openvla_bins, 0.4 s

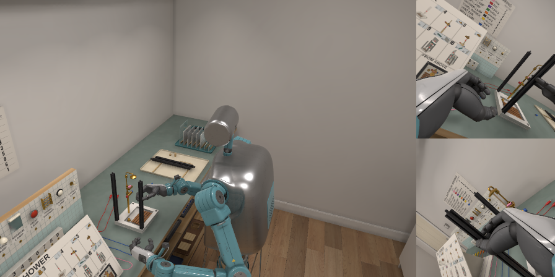R -310 280 1424, -41 37 -84, -91 -23 34, 9, tips 18 36 124, 21 59 125, 4 61 125. L -279 445 1321, -5 -21 98, 100 3 6, 31, tips 15 -23 125, 21 -70 125, 4 -70 125. Base. Camera 1125, 6 -89 -46

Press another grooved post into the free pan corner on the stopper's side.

128 125 127 128 128 128 0 129 128 128 128 128 128 128 128 128 128 128 128 128 128 128 83 128 128 128 128 128 128 128 128 128 128 128 128
